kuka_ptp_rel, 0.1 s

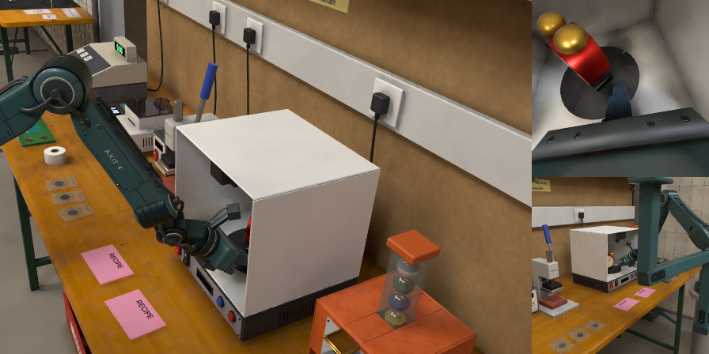R joints 26 51 104 -22 -23 -26, 596 -184 99, 79 0 -61, 0 -100 0, 0. Camera 91 -960 798, 49 73 -48, 85 -52 8

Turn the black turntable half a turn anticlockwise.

PTP_REL {A1 0.13, A2 0.42, A3 -1.21, A4 0.01, A5 0.78, A6 0.20}
